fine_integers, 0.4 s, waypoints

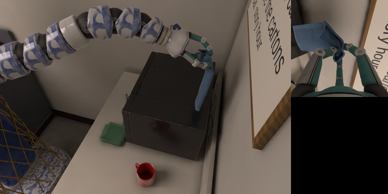R 1112 231 530, 88 19 -44, 48 -44 76, 24, tips 0 -8 146, 14 7 149, -32 19 146. Camera 1097 -371 946, -22 65 -73, 95 30 -1
111181,23097,52967,19375,13582,13534,2411,0,-785,14622,1354,709,14900,-3198,1868,14629

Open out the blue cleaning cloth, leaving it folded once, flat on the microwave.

111194,23111,52942,19348,13547,13594,924,0,-616,14553,535,285,14527,-3225,1890,14635
